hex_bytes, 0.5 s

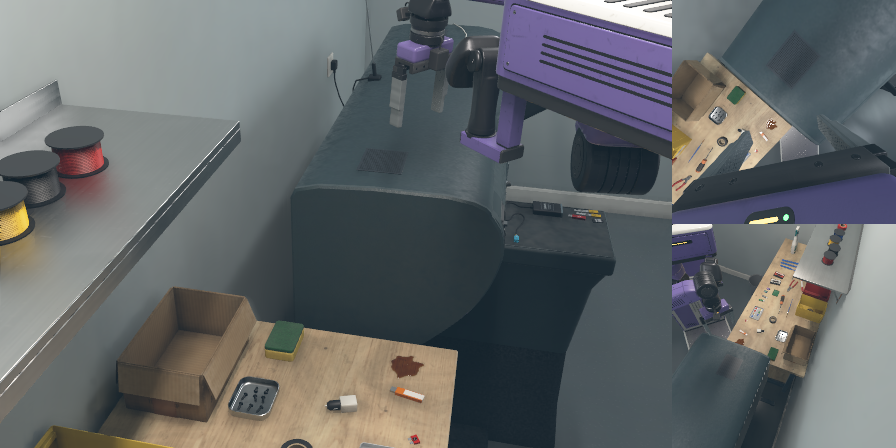R 164 498 1289, -5 100 4, 74 1 67, 110. Camera 1003, 0 50 86, 100 -1 0

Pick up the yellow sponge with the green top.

7B9325AEE84789163D000
